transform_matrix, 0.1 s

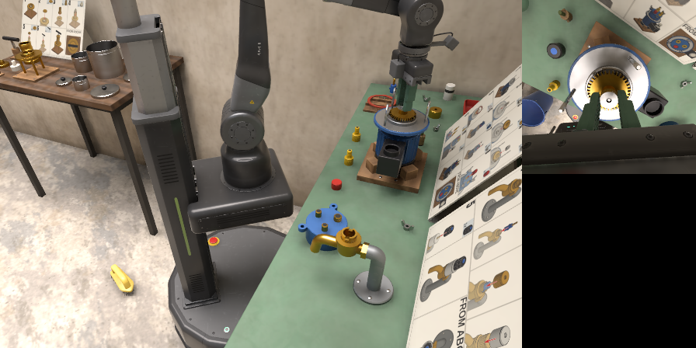R 451 -139 965, 0 0 -100, 0 -100 0, 23. Base. Camera -49 -948 1459, 12 78 -61, 98 -20 -6
matrix: 1.000 -0.001 0.003 0.451 -0.001 -1.000 -0.001 -0.139 0.003 0.001 -1.000 0.965; gripper: 0.023
base: 0.000 0.000 0.000

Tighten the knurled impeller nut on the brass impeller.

matrix: 0.949 0.315 0.003 0.450 0.315 -0.949 0.000 -0.140 0.003 0.001 -1.000 0.965; gripper: 0.035
